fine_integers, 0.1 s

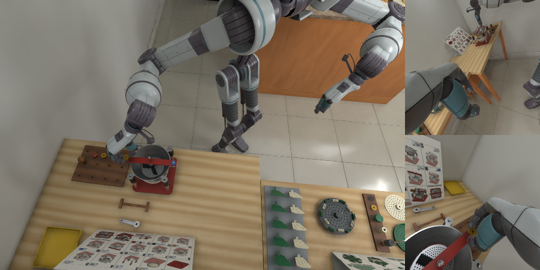R 43 -810 188, 2 -1 -100, -29 -96 0, 17, tips 20 39 152, 33 77 154, 9 76 154. L 414 23 225, -2 -2 -100, 2 100 -2, 23, tips 21 -28 153, 22 -88 154, 9 -54 93. Base. Camera 552 -855 1113, -36 34 -87, 64 77 3
4302,-81006,18780,31046,-4599,267,1682,1990,3915,15236,3318,7693,15409,864,7583,15355,41430,2345,22467,-319,-31165,270,2311,2146,-2786,15302,2215,-8846,15424,860,-5428,9291,0,0,0

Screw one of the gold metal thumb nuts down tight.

4335,-81121,18780,31271,-3109,0,1739,2123,3946,15235,3315,7806,15419,964,7683,15355,41410,2339,22548,-319,-31176,280,2325,2126,-2759,15305,2182,-8853,15418,853,-5422,9262,4,-4,0
